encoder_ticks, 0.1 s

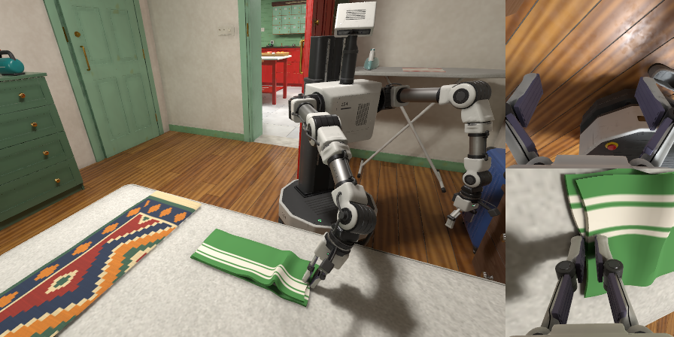R joints 98 17 36 -31 -65 44, 681 -530 538, -13 -41 -90, -71 -60 37, 11. L joints 107 0 90 0 -17 0, 563 249 407, 0 0 -100, 0 -100 0, 96. Torso joints 325. Camera 1101 -828 1122, -85 29 -45, 33 94 -3
3168,2247,2461,1697,1306,2553,11,3264,2048,3068,2044,1854,2052,96,325

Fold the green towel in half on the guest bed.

3235,2286,2587,1733,1432,2532,10,3265,2047,3068,2043,1853,2053,96,324
